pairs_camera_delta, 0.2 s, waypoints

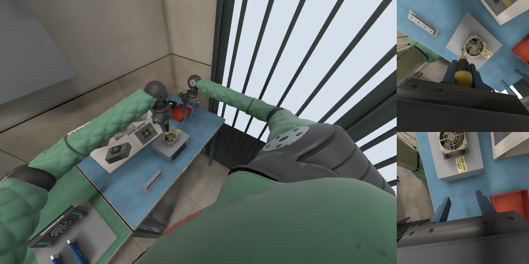R -72 -119 885, -25 84 48, -81 -45 37, 60. L -171 -26 689, -1 64 77, 22 -75 63, 29. Base. Head -38 50. Camera 770, 0 -64 -77

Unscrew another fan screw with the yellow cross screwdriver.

R: position x=+0 y=+0 z=+1 | L: position x=+0 y=-2 z=-1 rotation rx=+0.3 ry=+0.4 rz=-0.4 grip=-29 | base forward=+0 left=+0 turn_left=+0.0
